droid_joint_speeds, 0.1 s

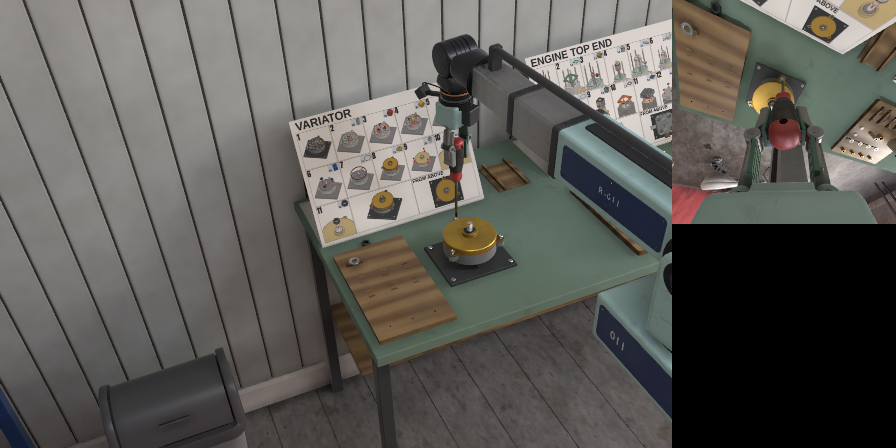R joints 85 92 106 106 0 -92 161, 113 -669 224, 0 0 -100, -91 -42 0, 31. Torso joints 673. Base. Camera 714 546 1120, -20 -76 -62, -94 33 -11

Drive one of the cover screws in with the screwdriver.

[-0.03, 0.06, -0.015, -0.016, 0.01, -0.06, -1.89, 0.76, 0.000, 0.000, 0.000, 0.00]
